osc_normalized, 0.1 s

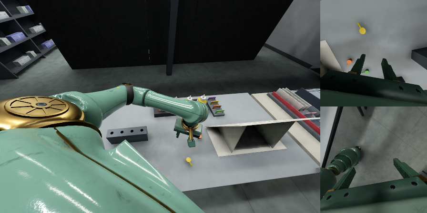R 200 -584 439, 0 0 -100, 0 -100 0, 110. L 366 109 129, 0 2 -100, -34 94 2, 47. Base. Head 39 49. Camera 106 49 636, 51 42 -75, 63 -77 0

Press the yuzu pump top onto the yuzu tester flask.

[0.000, 0.000, 0.000, 0.000, 0.000, 0.000, -1.00, -0.052, -0.112, -0.031, 0.000, 0.003, 0.072, 0.14, 0.000, 0.000, 0.000, 0.000, 0.000]
